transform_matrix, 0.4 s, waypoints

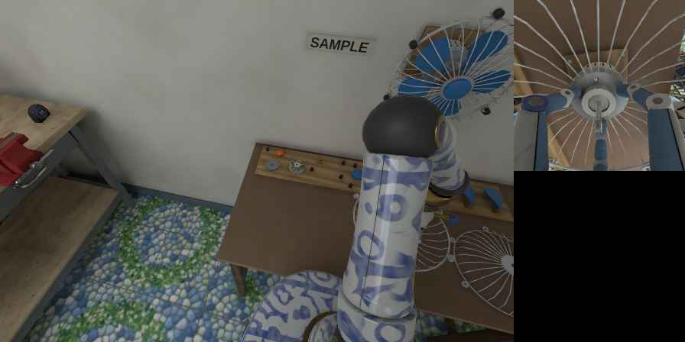R 424 -183 867, 0 0 -100, -79 61 0, 62, tips 0 -39 146, 35 16 147, -31 22 146. Base. Camera 14 168 1548, 61 14 -78, 23 -97 0
matrix: -0.608 -0.794 0.003 0.424 -0.794 0.608 0.001 -0.183 -0.003 -0.002 -1.000 0.867; gripper: 0.062; thumb: 0.000 -0.039 0.146; index: 0.035 0.016 0.147; middle: -0.031 0.022 0.146
base: 0.000 0.000 0.000

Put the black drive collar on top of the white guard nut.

matrix: -0.568 -0.823 -0.003 0.431 -0.823 0.568 -0.001 -0.178 0.003 0.002 -1.000 0.924; gripper: 0.061; thumb: 0.000 -0.038 0.147; index: 0.033 0.019 0.147; middle: -0.033 0.020 0.146
